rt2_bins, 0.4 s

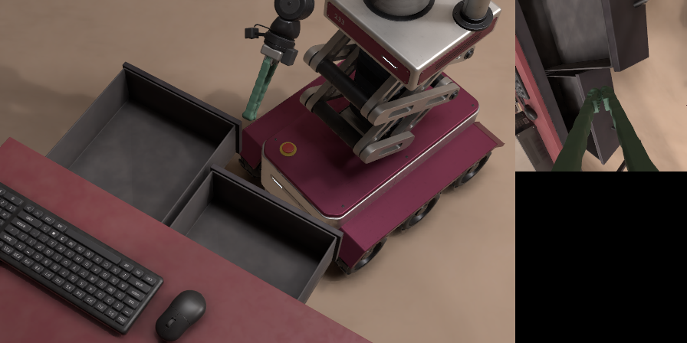R 451 -23 705, 65 23 -72, -69 -23 -69, 0. Camera 1134 773 2198, -34 -38 -86, -77 64 2

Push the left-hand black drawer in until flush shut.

0 135 146 124 128 128 128 255
